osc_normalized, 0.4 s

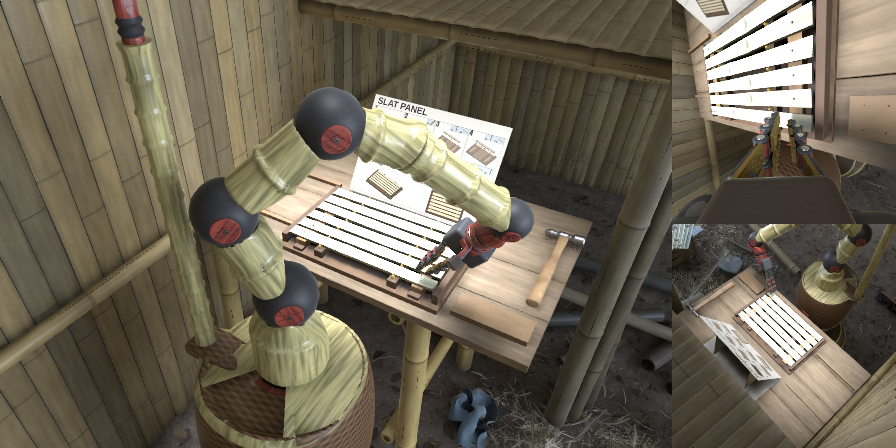R 368 -154 881, 13 59 -80, 1 -80 -59, 12. Base. Camera -522 -485 1713, 66 44 -61, 54 -84 -2

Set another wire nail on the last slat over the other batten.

[0.011, 0.104, 0.090, -0.298, 0.093, 0.030, 1.00, 0.000, 0.000, 0.000]
